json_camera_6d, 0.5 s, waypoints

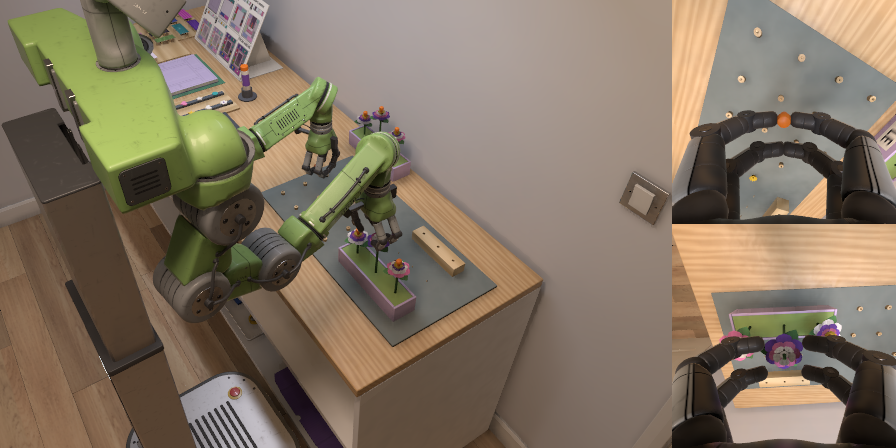R 88 27 1388, 1 68 73, -54 -61 58, 37, tips 19 -27 130, 18 26 131, -18 27 131, -18 -26 130. L -40 -149 1701, 0 72 69, 52 -59 62, 10, tips 19 12 130, 18 -13 131, -18 -6 130, -18 6 130. Base. Camera 1180, 0 -72 -69
{"right": {"position": [0.088, 0.027, 1.388], "rotation": [-0.842, 0.400, -0.362, -0.539, -0.610, 0.581], "gripper": 0.037, "thumb": [0.019, -0.027, 0.130], "index": [0.018, 0.026, 0.131], "middle": [-0.018, 0.027, 0.131], "ring": [-0.018, -0.026, 0.130]}, "left": {"position": [-0.040, -0.149, 1.701], "rotation": [-0.856, -0.362, 0.370, 0.517, -0.593, 0.617], "gripper": 0.010, "thumb": [0.019, 0.012, 0.130], "index": [0.018, -0.013, 0.131], "middle": [-0.018, -0.006, 0.130], "ring": [-0.018, 0.006, 0.130]}, "base": [0.000, 0.000, 0.000]}

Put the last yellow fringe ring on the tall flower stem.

{"right": {"position": [0.102, -0.015, 1.410], "rotation": [-0.846, 0.394, -0.359, -0.532, -0.611, 0.586], "gripper": 0.037, "thumb": [0.019, -0.026, 0.130], "index": [0.018, 0.027, 0.130], "middle": [-0.018, 0.026, 0.131], "ring": [-0.018, -0.026, 0.130]}, "left": {"position": [-0.041, -0.149, 1.702], "rotation": [-0.856, -0.362, 0.370, 0.517, -0.593, 0.617], "gripper": 0.000, "thumb": [0.019, 0.009, 0.127], "index": [0.018, -0.008, 0.128], "middle": [-0.018, -0.001, 0.127], "ring": [-0.018, 0.001, 0.128]}, "base": [0.000, 0.000, 0.000]}
